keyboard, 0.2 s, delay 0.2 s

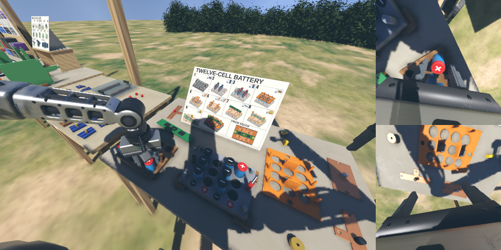R 462 277 166, 0 100 0, 8 0 100, 110. L -140 389 253, 0 100 -1, -97 0 -26, 50. Base. Head 12 41. Camera 459, 0 65 76, 100 0 0

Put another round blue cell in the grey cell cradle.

-
